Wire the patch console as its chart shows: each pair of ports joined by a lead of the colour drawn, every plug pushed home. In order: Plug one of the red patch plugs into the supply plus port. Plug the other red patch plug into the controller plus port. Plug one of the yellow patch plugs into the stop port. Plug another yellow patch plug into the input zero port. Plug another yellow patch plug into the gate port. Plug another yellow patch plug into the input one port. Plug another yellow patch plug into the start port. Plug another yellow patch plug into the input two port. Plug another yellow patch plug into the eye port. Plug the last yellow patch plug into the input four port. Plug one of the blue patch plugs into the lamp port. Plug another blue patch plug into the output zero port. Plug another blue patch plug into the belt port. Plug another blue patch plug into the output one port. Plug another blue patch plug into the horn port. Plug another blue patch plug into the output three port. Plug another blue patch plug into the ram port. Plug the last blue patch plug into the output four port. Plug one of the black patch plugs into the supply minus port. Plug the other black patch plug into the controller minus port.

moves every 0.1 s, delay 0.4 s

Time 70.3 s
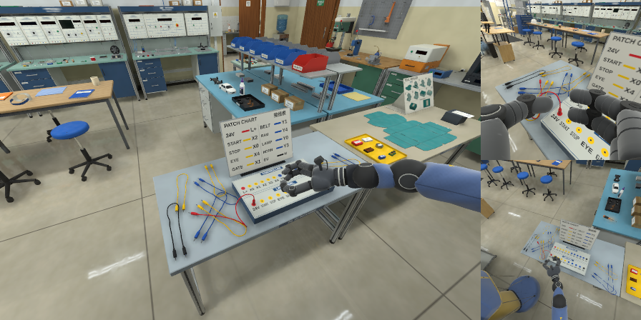C538 R537628380415540535539501592023t500476658i515522660m485522660e689568277 E495538

R470496503500472488500i500504503m500504503
R471496503502473488500t500496502i500502501
R471496502503474489500t500500499
R471497502504474489500t500501499e450477566
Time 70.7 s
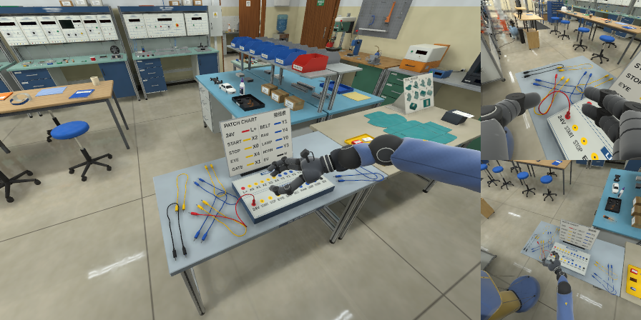C539 R528629381414551508509499600073t500453673i515548677m485548677e682570294 E495538

R471498502505474489500
R470498502506474489500
R470500502506474490500
R470503501508473491500
